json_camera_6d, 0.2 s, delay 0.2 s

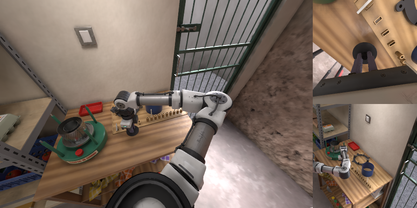R -141 146 608, 1 73 69, 12 -68 72, 16. Base. Camera 616, 0 -73 -68
{"arm": {"position": [-0.141, 0.146, 0.608], "rotation": [-0.993, -0.073, 0.091, 0.116, -0.682, 0.723], "gripper": 0.016}, "base": [0.000, 0.000, 0.000]}

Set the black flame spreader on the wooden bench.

{"arm": {"position": [-0.139, 0.190, 0.649], "rotation": [-0.993, -0.072, 0.091, 0.116, -0.683, 0.721], "gripper": 0.000}, "base": [0.000, 0.000, 0.000]}
